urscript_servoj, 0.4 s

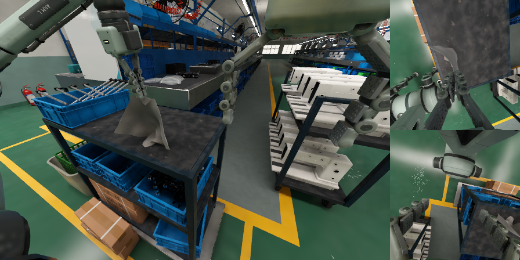R joints 131 22 -82 108 -47 98 -88, 333 6 1086, 0 0 -100, 0 100 0, 116. L joints 125 72 -85 106 -74 115 125, 447 370 1071, 17 0 -99, 98 -4 17, 2. Torso joints 292. Camera 149 39 1176, 78 37 -51, 43 -90 0
servoj([2.2791, 0.3881, -1.4369, 1.8825, -0.8138, 1.7156, -1.5434]) # right
rq_move(0) # right
servoj([2.1775, 1.2583, -1.4907, 1.8506, -1.2889, 2.0072, 2.1882]) # left
rq_move(251) # left
set_torso([0.292])

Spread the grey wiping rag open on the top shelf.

servoj([2.2121, 1.2547, -1.5119, 1.8450, -1.2788, 2.0143, 2.1865]) # left
rq_move(255) # left
